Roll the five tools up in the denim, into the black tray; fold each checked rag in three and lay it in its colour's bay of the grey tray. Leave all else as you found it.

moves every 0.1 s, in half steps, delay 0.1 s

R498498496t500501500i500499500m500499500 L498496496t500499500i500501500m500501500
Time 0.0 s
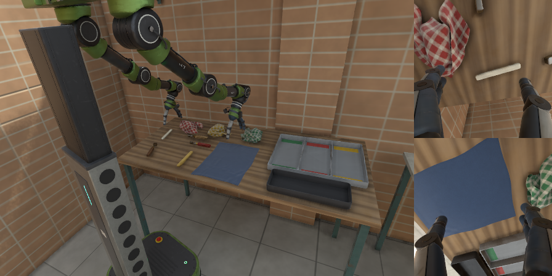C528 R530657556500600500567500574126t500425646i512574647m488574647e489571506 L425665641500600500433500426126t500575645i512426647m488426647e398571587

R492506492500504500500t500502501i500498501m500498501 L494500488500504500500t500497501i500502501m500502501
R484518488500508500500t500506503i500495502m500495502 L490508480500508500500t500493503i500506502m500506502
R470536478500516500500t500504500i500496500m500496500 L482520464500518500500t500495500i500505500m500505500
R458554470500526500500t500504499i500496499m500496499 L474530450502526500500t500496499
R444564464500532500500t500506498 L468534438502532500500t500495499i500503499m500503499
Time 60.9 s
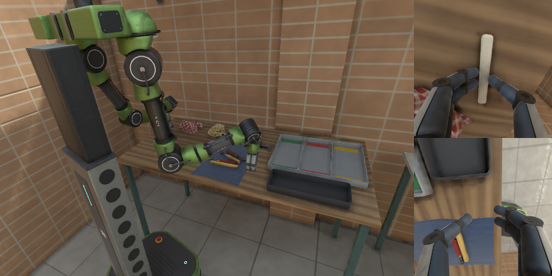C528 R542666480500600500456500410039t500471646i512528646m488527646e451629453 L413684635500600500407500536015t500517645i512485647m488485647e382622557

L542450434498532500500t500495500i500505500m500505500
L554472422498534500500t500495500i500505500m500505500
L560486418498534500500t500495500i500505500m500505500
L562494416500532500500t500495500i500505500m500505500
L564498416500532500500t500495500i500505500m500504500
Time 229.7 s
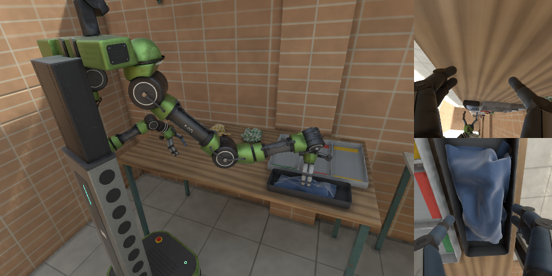C528 R600672464500600499456499410101t500440645i512558647m488557647e507625451 L447676552548585476542502591092t500555645i512446647m488446647e335645515

R496476502
hold
hold
hold
hold
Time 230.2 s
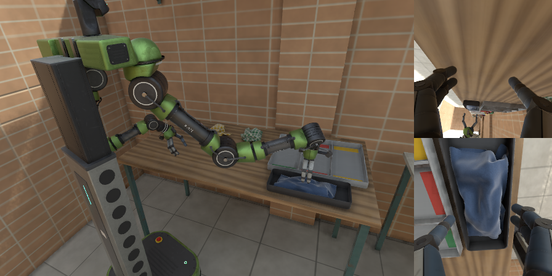C528 R600668464500600499456499410100t500440645i512558647m488557647e507625451 L447676552548585476542502591092t500555645i512446647m488446647e335645515

B501500501
B505497509
L498500500 B512492524
B521487541
R502502502500500500500 B528483554
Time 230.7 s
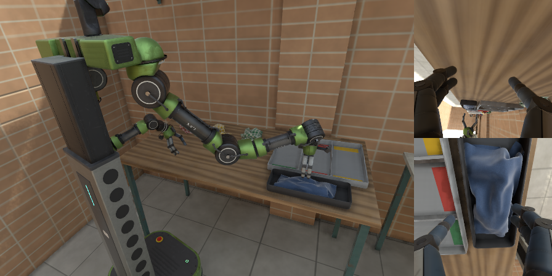C528 R605667479500600500462500407100t500440645i512558647m488557647e514625460 L446676557550584480536501593092t500555645i512446647m488446647e338645513

B534481563
B536479568
B535480567
B531482561
B526486550
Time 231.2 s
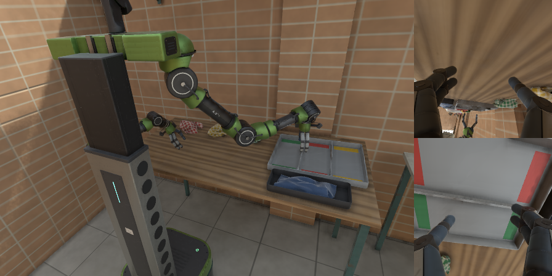C528 R618668532500600500483500401100t500440645i512558647m488557647e530625490 L447676575552585490515502599092t500555645i512446647m488446647e348645508

B518489536
B509494518
hold
hold
hold
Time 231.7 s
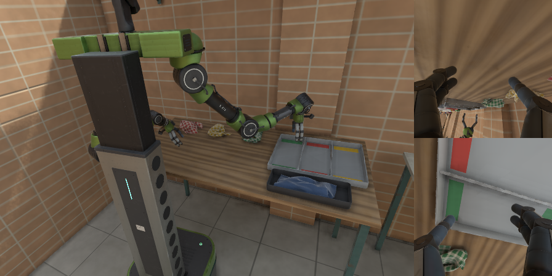C528 R619668554500600500492500400100t500440645i512558647m488557647e536625508 L444676581553585495507502600092t500555645i512446647m488446647e353645506

hold
hold
hold
hold
hold
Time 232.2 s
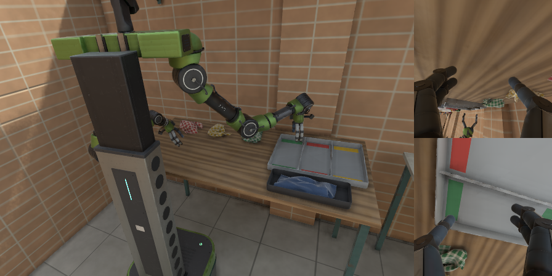C528 R619668554500600500492500400100t500440645i512558647m488557647e537625508 L444676581553585495507502600092t500555645i512446647m488446647e353645506

R484486506i500501500m500502500 L490494510498496502500m500501500
R468474518t500498500i500502500m500503500 L486488528498494506500t500499500m500500499
R448460534500498500500 L478478552494488512500t500496500i500503500m500503500
R430450546i500502500 L472472568494484516500t500497500
R416446556500496500500 L468468580492480520500t500496500i500503500m500504500
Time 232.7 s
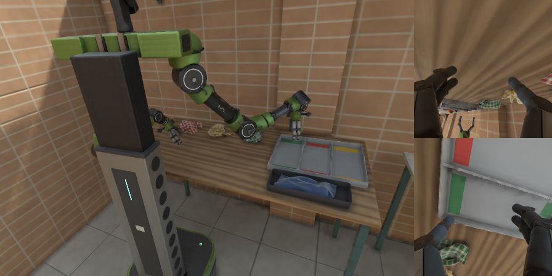C528 R614664557500600500492500400104t500439645i512559647m488560647e534627509 L442674586550586496502504600089t500553645i512447647m488447646e356646508

R406450560 L466468584492480520500t500499500i500502500m500502500
R402462564500494500500 L466466584492478520500t500496500i500502500m500503500
R400472566 L466466584494478520500t500499500i500500499m500501500
R398480568500494502500 L466464584494476522500t500496500i500503500m500504500
R398484570500494502500 L466464584496476522500t500499500i500501500m500501500
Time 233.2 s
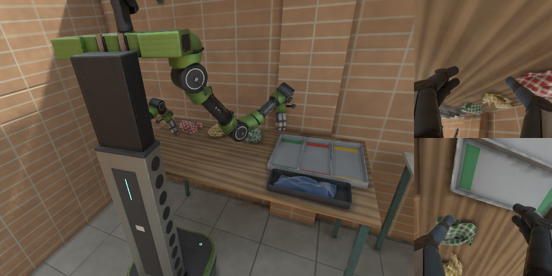C528 R596656569501600500495500400104t500439645i512560647m488560647e525632513 L436668603539592497487508599083t500550645i512450646m488451646e369649520

R398484570502492502500 L466464584496476522500i500502500m500501500
R398486570500492500500 L466466586496476520500t500499500m500501500
R398486570500492500500 L470470588496476522500i500502500
R396486568500494500500 L472474590496474522500i500501500
R398486568500494502500 L476478592496474522500t500496500i500504500m500503500
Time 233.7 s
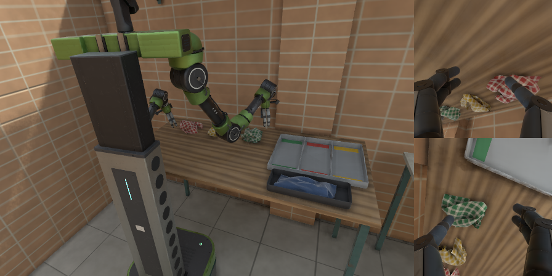C528 R576653584501600500500500400104t500439645i512560647m488560647e516635517 L429662620525597499470509595079t500548645i512452646m488452646e380649537

R400486568502494500500 L478482592496472524500t500499500i500501500m500501500
R398488568502494500500 L482486592496472524500t500496500i500504500m500504500
R398488566500494500500 L484486592498472524500t500499500i500501500m500501500
R406490562500494502500 L486488584498474522500t500499500i500502500m500501500
R420490554500494502500 L488490574500476518500
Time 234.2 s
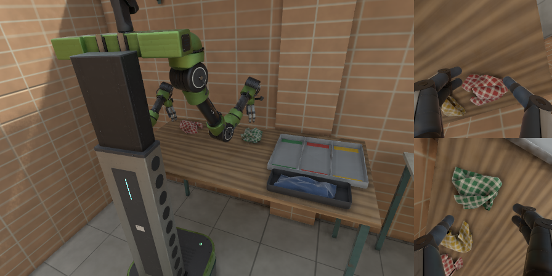C528 R556651597501600500504500400104t500439645i512560647m488560647e508637522 L425659639510600499451505587073t500545645i512455646m488455646e390644555

R436492542 L490492558500482514500
R452492530502496500500 L492494542502486512500
R470494516 L494496524
hold
R494498500500500500500
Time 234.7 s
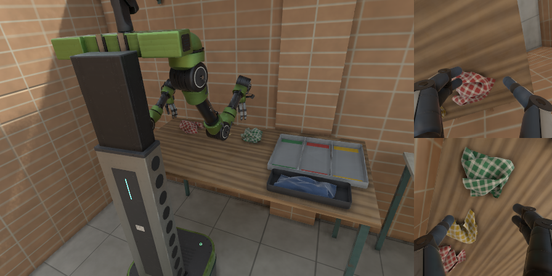C528 R545650605500600500507500400104t500439645i512560647m488560647e504637526 L423658649500600500442500581072t500545645i512455646m488455646e396638566

hold
hold
L498498500
hold
hold
R500500498 L498498500
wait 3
R482502508500496500500t500501500m500501500 L498502502500496500500m500501500
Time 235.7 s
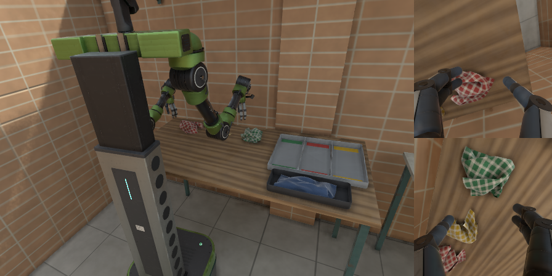C528 R545650605500600500507500400104t500439645i512560647m488560647e504637526 L423658650500600500442500581072t500545645i512455646m488455646e396638566

R464504520500490500500t500505501i500497500m500498500 L500506508500494500500t500499500i500501500
R438508536500484500500t500503500 L504512514500490500500m500502500
R418510548500478500500t500505500 L506516520500488500500m500501500
R406512556500476500500t500513501i500490501m500491501 L508520522500486500500t500496500i500504500m500504500
R400512558500474500500t500504500i500496500m500496500 L508522522500484500500t500499500i500502500m500502500
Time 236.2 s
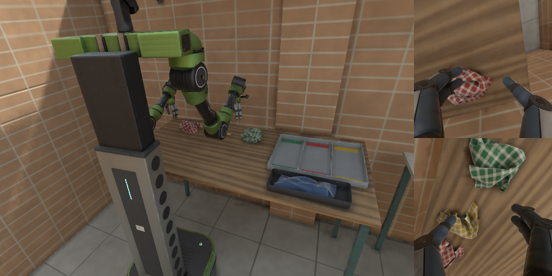C528 R534652612500600500517500401094t500445646i512556647m488557647e500637528 L424661653500600500437500577070t500544645i512457646m488457646e397637568

R398512558500474500500t500503499i500496499m500497499 L510522524500484500500t500496500i500503500m500503500
R398512558502474500500t500501499i500497499m500498499 L510522522500484500500t500499500i500501500m500501500
R398514558502472500500i500496499m500497499 L510520524500484500500
R400516560502472500500t500505500i500495500m500495500 L510520524500482500500t500499500
R400522560500470500500i500495500m500495500 L510520524500482500500t500500501i500501500m500501500
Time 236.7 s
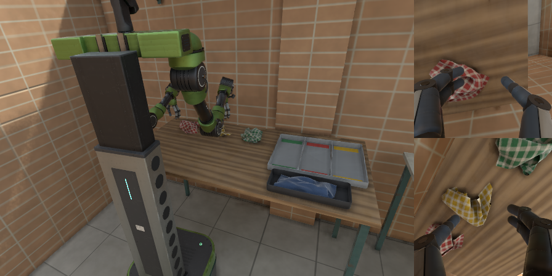C528 R516655623501600500533500406084t500450645i512550646m488552646e495636533 L426665657500600499429500571065t500541645i512459646m488459646e399634572

R402528558500468500500t500505500i500494500m500495500 L510520524500484500500t500499500
R404536556500466502500m500495500 L510520524502484498500t500496500i500503500m500503500
R404542556502466502500t500505500i500495500m500495500 L510520524502484498500t500499499m500502500
R406544556502464502500i500496500m500495500 L510520524502484500500t500497499i500503500m500503500
R408548554502464500500t500505500i500495500m500495500 L510520524500484500500t500499500i500501500m500501500
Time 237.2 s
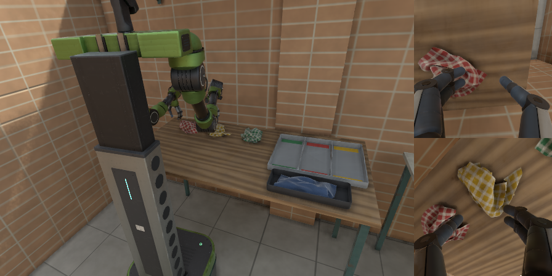C528 R495663636500600499556499417069t500457645i512542646m488544646e488632541 L429670663500600500421500561060t500539645i512461646m488461646e402630577

R416542550502468500500m500495500 L510518522500486500500t500501500i500501500
R428538542502472500500t500506500i500495500m500495500 L508516518500486500500
R442528534502478500500t500512498i500491499m500491499 L506512514t500501500
R458522524502484500500t500502500i500498500m500498500 L504508508500492500500
R474512514500490500500t500497500i500501500
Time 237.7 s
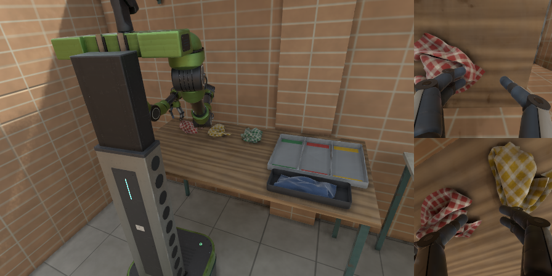C528 R482670645501600500569499428052t500466645i512535646m488536646e484628546 L430673667500600499416500554060t500539645i512462646m488462646e404626581

Rt500494501i500504501 L502500500
hold
R498498498
L500498498
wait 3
L500498496
hold
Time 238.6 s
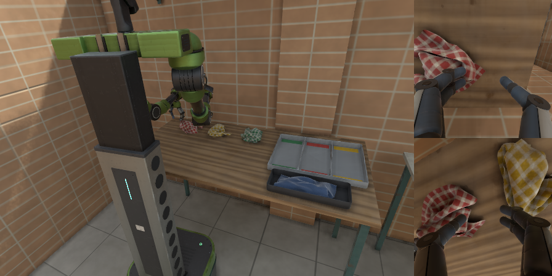C528 R479671646501600500572499430059t500461645i512538647m488537646e483626548 L430673667500600499415501553060t500539645i512462646m488462646e404625582

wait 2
R494502494502492500500t500501500i500499500m500499500
R488504492502484500500t500503500i500497500m500497500
R478510486500472500500t500504500
R470514484500464500500i500497500m500497500
R464516480500458500500t500504500i500496500m500497500 L500498498
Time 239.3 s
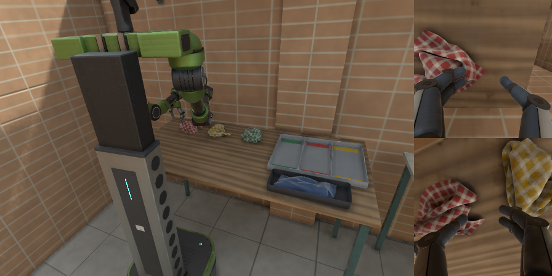C528 R477672645501600500578500437054t500464646i512536647m488535647e483627548 L431673667500600499415501553060t500539645i512462646m488462646e404625582

R462516480500456500500t500510498i500492499m500492499
R462516478500454498500t500502500i500499500m500499500
R462518478500454498500t500507499i500494499m500494499
R462520480500454498500t500500501i500498500m500498500
R460524480498456500500t500503500i500497500m500497500
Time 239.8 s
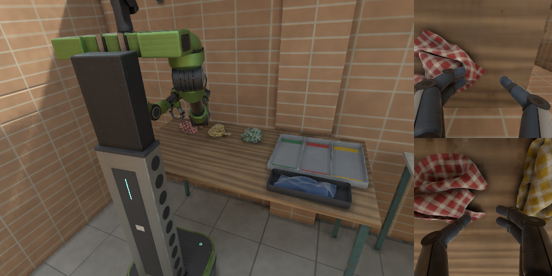C528 R470676641502600501593499464041t500471645i512530646m488530646e481627548 L431673667500600499415501553060t500539645i512462646m488462646e404625582

R462532482498460500500t500500501
R466540486500468500500t500504499i500498500m500498500
R474546490500476500500t500499500i500499500m500499500
R482546494
R490540498500492500500
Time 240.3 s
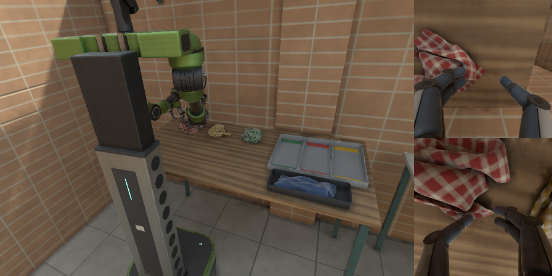C528 R463683639502600500599498487037t500473645i512527646m488527646e478626550 L431673667500600499415501553060t500539645i512462646m488462646e404625582

R494534498500496500500
R498526498
R500520498
hold
hold
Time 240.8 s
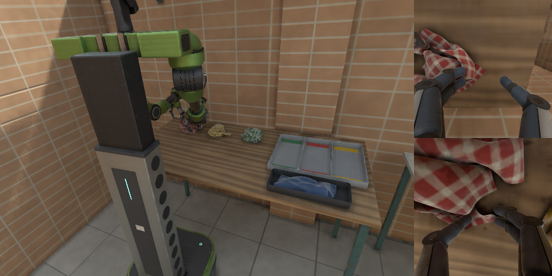C528 R462689639502600500599498490038t500472645i512527646m488527646e477625551 L431673667500600499415501553060t500539645i512462646m488462646e404625582

hold
hold
R500506496t500502501i500498501m500498501
Rt500506499i500495499m500496499
Rt500515496i500488497m500489497
Rt500524491i500481494m500482494
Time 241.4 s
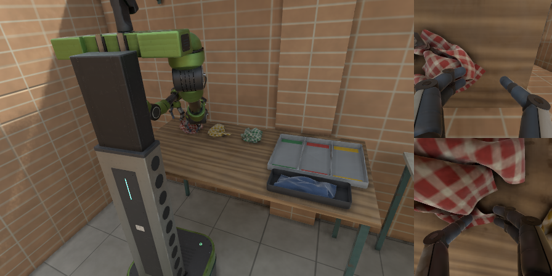C528 R462690639501600501599499490033t500475645i512525646m488525646e478624551 L431673667500600499415501553060t500539645i512462646m488462646e404625582

Rt500522492i500483495m500482495
Rt500513495m500488497
R500498496t500502501i500496500m500495500
Rt500499502i500499501m500498501
Rt500494504i500503502m500503502
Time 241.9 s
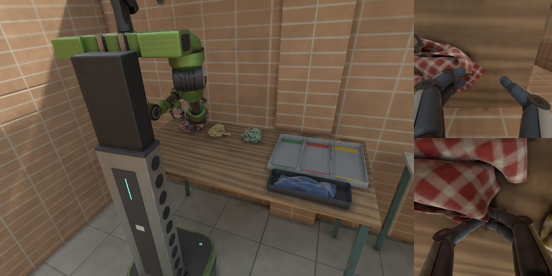C528 R462691639502600500599498490000t500494639i512509642m488510642e477625551 L431673667500600499415501553060t500539645i512462646m488462646e404625582

Rt500488505i500509503m500508503
R500500498t500489505i500508503m500508503
Rt500491504i500506503m500508504
Rt500492504m500506503
Rt500497501i500500501m500502501
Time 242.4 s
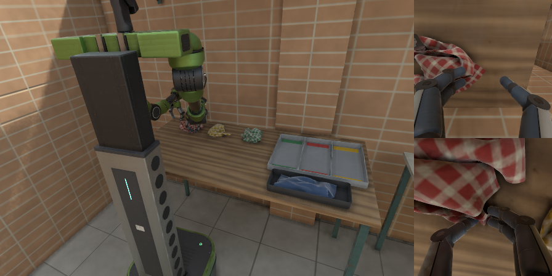C528 R462690639502600501599498490014t500485644i512517646m488516646e477625551 L431673667500600499415501553060t500539645i512462646m488462646e404625582

Rt500505499i500495498m500496499
Rt500510496i500491496m500491497
Rt500509497i500491497m500492498
Rt500510496i500491497m500491497
hold
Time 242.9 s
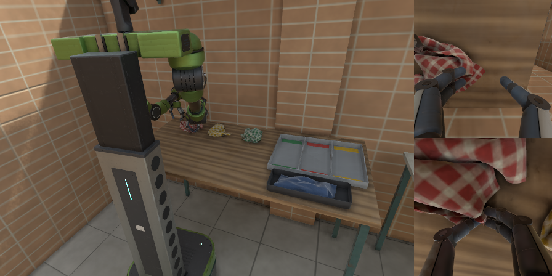C528 R462690639502600500599498490000t500492641i512510644m488509644e477625551 L431673667500600499415501553060t500539645i512462646m488462646e404625582

Rt500509497i500493498m500493498
Rt500508497
Rt500513493i500489496m500489496
R500500496t500514493m500488496
Rt500515492i500488495m500487495
R500498496t500515492i500488495
Rt500515492
Rt500515492i500487494m500487495
R500498498
hold
Rt500516492m500487494
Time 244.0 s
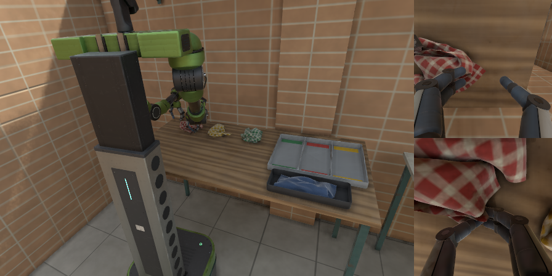C528 R462690639502600500599498490000t500495641i512507644m488506644e477625550 L431673667500600499415501553060t500539645i512462646m488462646e404625582

hold
hold
Rt500516491i500486494
hold
hold
R502500496
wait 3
R502488496500502500500
R502476492500504502500
R502458488502512502500
R502446482500518504500
R502440476500528504500
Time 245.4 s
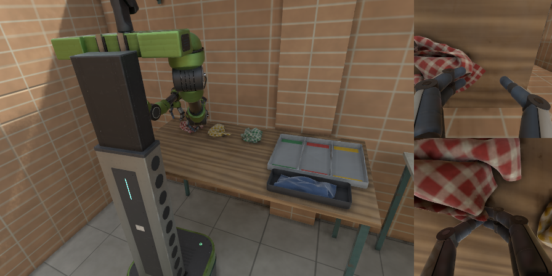C528 R463687638501600500599499487000t500495642i512507645m488506644e478626549 L431673667500600499415501553060t500539645i512462646m488462646e404625582

R500440470500536502500m500487494
R498446464500542502500
R496452462500546502500
R494456460500546502500
R494460460500548500500
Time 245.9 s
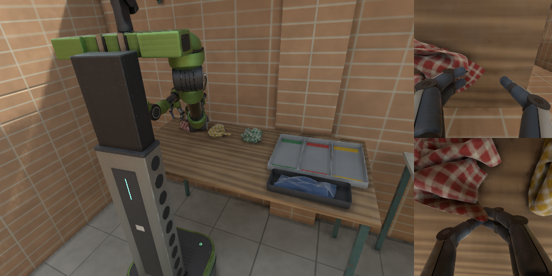C528 R463676633500600501593500464000t500495642i512507644m488506644e478633540 L431673667500600499415501553060t500539645i512462646m488462646e404625582

R494462460500548500500
R496464462500546500500
R496466466500542500500
R496470470500536500500
R496476476500528500500
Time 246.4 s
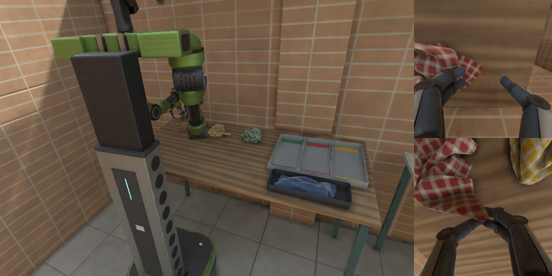C528 R462669625499600501577501437000t500495642i512507644m488506644e476639531 L431673667500600499415501553060t500539645i512462646m488462646e404625582

R498482480500522500500m500487494
hold
hold
hold
hold
